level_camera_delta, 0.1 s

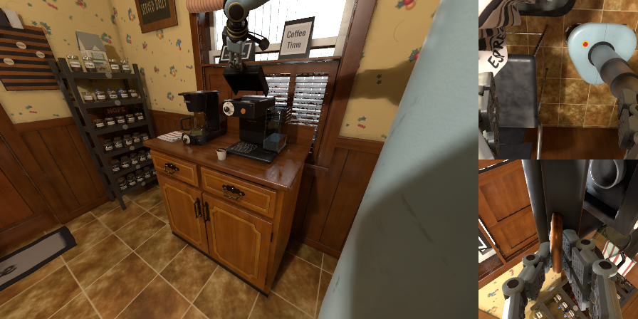R -7 -55 734, 0 57 82, -31 78 -54, 8. L -337 -1 -274, 0 100 0, 52 0 86, 104. Camera 341, 0 44 90, 100 0 0

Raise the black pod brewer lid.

R506492511496502503492 L500500501500500500500
